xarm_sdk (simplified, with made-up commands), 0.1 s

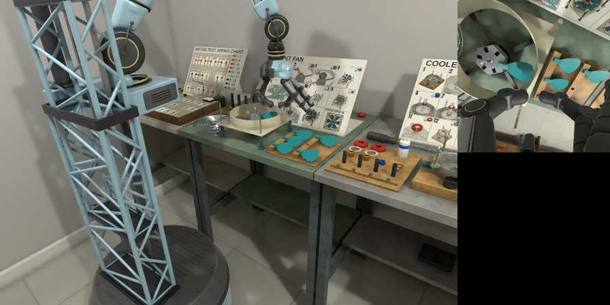R 430 -353 941, -2 2 -100, 23 -97 -2, 17, tips 0 -21 158, 30 124 157, 0 19 160, -30 123 159. Camera -541 -923 1322, 68 58 -45, 61 -79 -8
arm.set_servo_cartesian([429.9, -352.8, 941.1, -178.9, 1.0, 13.5])
arm.set_gripper_position(93)
arm.move_thumb(0.0, -21.2, 158.2)
arm.move_index(30.3, 124.2, 156.9)
arm.move_middle(0.0, 18.7, 160.4)
arm.move_ring(-30.3, 122.8, 158.7)

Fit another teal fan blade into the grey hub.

arm.set_servo_cartesian([408.2, -382.4, 923.9, -179.5, 3.3, -9.2])
arm.move_thumb(0.0, -21.3, 158.3)
arm.move_index(30.3, 123.4, 157.6)
arm.move_middle(0.0, 19.0, 160.3)
arm.move_ring(-30.3, 125.2, 156.7)
